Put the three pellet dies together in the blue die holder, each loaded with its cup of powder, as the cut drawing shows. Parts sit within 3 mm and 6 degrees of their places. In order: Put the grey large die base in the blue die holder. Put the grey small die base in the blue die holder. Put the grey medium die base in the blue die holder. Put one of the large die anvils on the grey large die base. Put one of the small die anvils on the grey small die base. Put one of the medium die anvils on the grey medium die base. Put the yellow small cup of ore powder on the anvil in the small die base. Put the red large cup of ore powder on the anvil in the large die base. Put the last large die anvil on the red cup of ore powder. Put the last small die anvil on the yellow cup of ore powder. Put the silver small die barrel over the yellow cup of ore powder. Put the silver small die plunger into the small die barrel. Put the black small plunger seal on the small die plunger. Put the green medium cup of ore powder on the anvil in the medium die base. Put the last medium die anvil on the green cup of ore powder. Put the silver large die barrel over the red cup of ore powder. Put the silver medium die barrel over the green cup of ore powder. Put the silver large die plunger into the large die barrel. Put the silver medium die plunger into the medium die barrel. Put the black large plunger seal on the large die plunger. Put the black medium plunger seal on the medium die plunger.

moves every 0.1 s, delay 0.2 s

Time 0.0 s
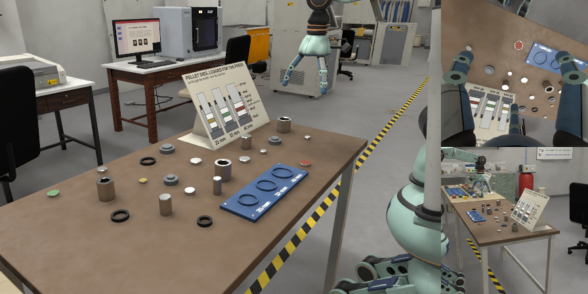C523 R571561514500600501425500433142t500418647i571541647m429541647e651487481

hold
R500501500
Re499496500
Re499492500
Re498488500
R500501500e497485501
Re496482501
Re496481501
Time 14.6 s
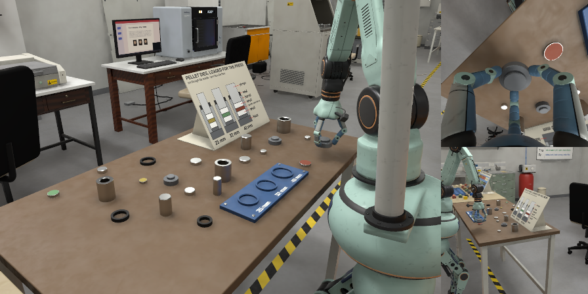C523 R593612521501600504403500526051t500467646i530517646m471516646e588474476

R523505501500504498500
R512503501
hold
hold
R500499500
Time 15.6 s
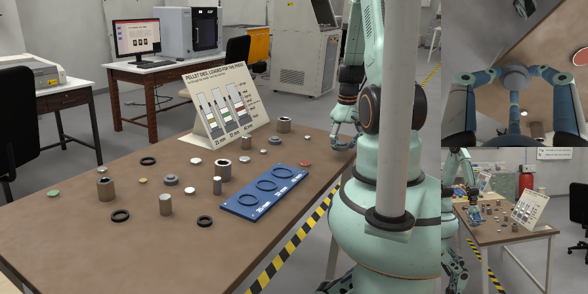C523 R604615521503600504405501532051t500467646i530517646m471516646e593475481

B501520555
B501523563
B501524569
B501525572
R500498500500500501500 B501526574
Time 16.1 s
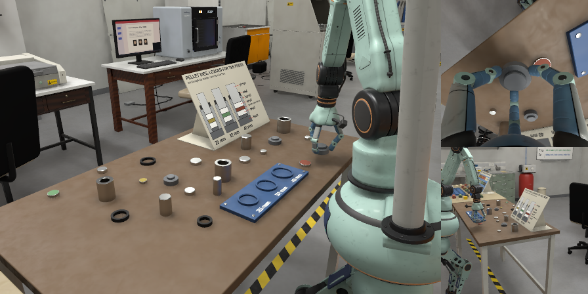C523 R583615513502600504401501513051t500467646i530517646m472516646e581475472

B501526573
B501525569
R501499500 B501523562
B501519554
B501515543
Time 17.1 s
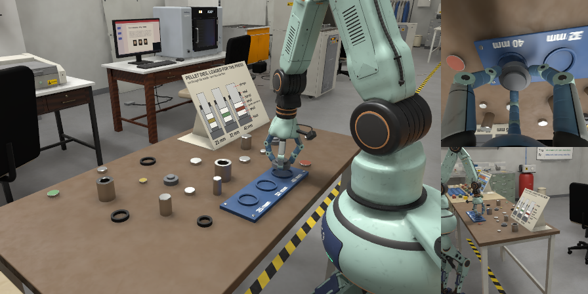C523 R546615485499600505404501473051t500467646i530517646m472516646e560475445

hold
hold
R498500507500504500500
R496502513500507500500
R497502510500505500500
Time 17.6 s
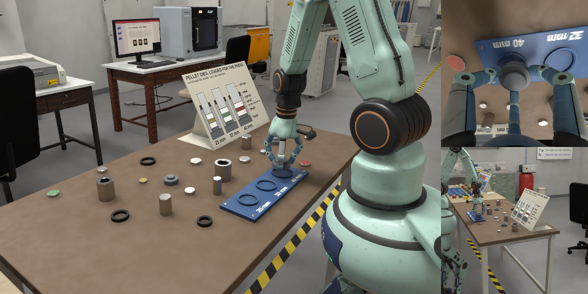C523 R547615486499600505404501473051t500467646i530517646m472516646e560475445

hold
hold
hold
hold
hold
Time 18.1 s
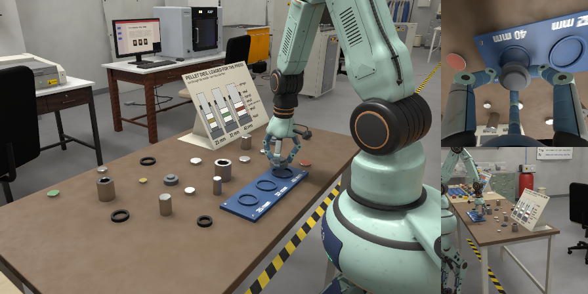C523 R545616489500600505402501479051t500467646i530517646m472516646e558477448

R500499501
hold
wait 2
R505501495
R509504491
R508505492
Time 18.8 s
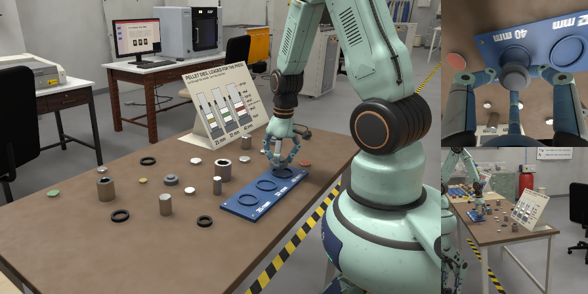C523 R545616490500600505402501479051t500467646i530517646m472516646e558477448

R504506496
R501506499
R500506500
R500505500
R500505500t500516494i481487492m518487492
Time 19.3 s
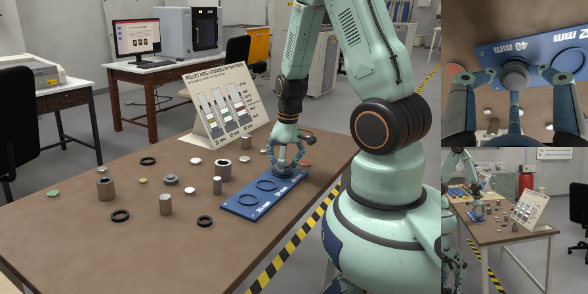C523 R548619487499600505402500479051t500467646i530517646m472516646e558478450

Rt500506498i493495498m507495498
Rt500499500i501501501m500501500
Rt500498500i503502501m498502500
Rt500496500i505503501m497503500
Rt500492500i509506501m492505500
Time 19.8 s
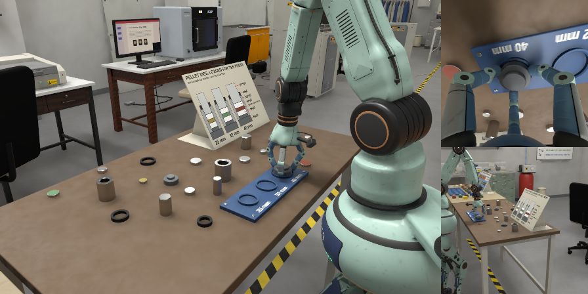C523 R548621487499600504402500479053t500465646i530517645m470516646e557479452

Ri510506501m493505500
Ri510506501
Ri501501500
Ri498499500
hold
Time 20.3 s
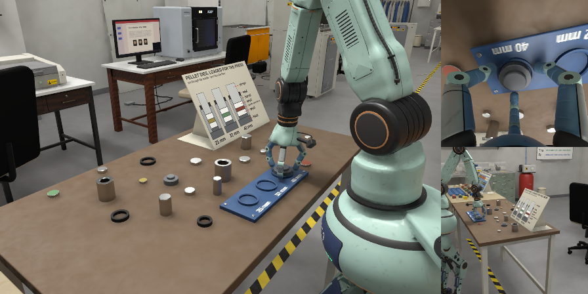C523 R548622487499600504402500479072t500457646i540523646m463521646e557479452

hold
R500492500
R498483500
R490477498
R479475497t500504500i496498500m504498500
R464479496499500500500t500505499i493496499m507496499
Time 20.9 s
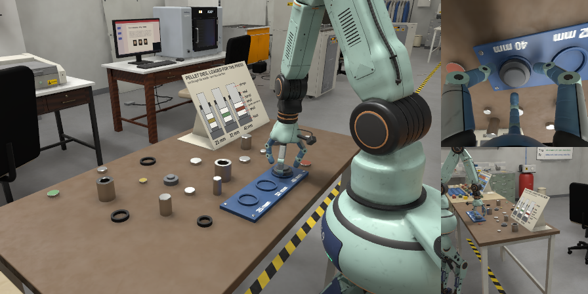C523 R548618487499600505402500479072t500456646i538522646m462522646e559477448

R453484496t500503500i496498500m503498500
R448488495498500500500t500507499i492495499m508495499
R447491494t500500501i501500501m499501501
R446496494
R446500494
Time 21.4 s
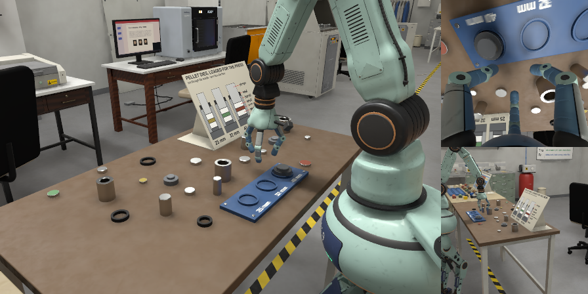C523 R528607485500600504402501479060t500462646i532519646m467519646e556475440

R446501495499500501500t500499500
R446501495498500501500
R446501494
R445502494499500501500
R447506494499500500500
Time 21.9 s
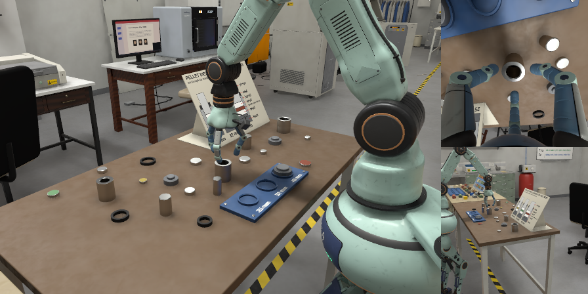C523 R498606482501600502402501480063t500461647i534519647m466520647e544481441

R450511495
R455517496499500501500
R463520496
R473519497
R481515498
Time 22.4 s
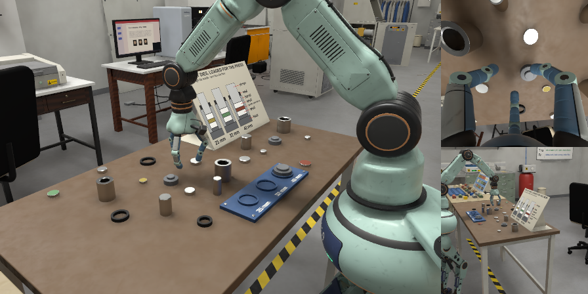C523 R470610479501600501402502480063t500461647i534519647m466520647e528493444

R490508499
hold
hold
hold
R500508500499500501500
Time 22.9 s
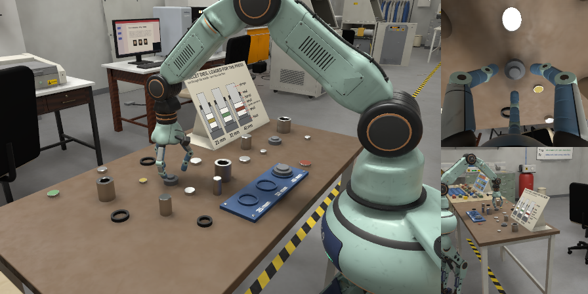C523 R461617478501600500402501480063t500461647i534519647m466520647e521501445

R500517500
R500517501
R500513500
R500508500
R500505500
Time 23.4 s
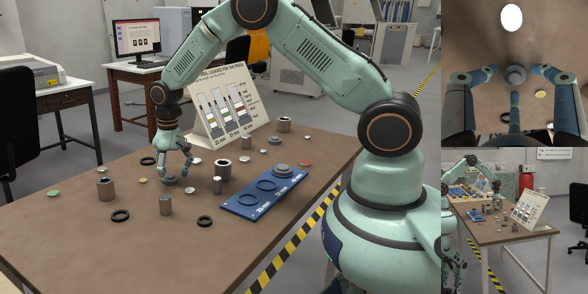C523 R461622478500600500402500480063t500461647i534519647m466520647e519503446

R500502500
hold
Rt500505500i496498500m504497500
Rt500506499i492496498m507496498
Rt500504500i496498500m504498500
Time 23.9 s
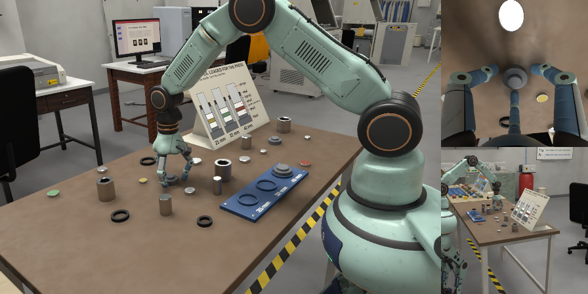C523 R461624478500600500402500480063t500461647i534519647m466520647e518504447

Rt500507499i491495498m508495498
Rt500504501i497499501m502499501
Rt500504501i497498501m503498501
Rt500504500i502501500m502499501
Rt500505500i502501500m504498500
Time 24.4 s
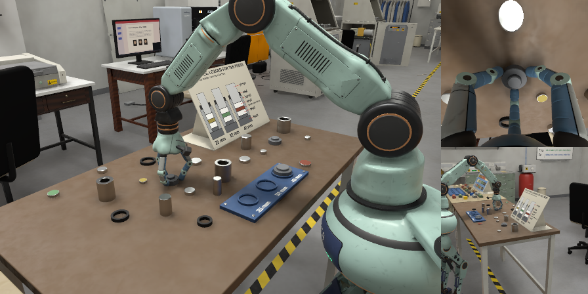C523 R461624478500600500402500480045t500470647i526515647m474515646e518504447

Rt500503499i497498499m502499499
Rt500510496i486492495m511493495
Rt500517493i477486490m521487490
Rt500521491i474485487m525485487
R500500500
R500499500
R500494500t500521490i474485486m525485486
R501489499
R508482496
R517477492
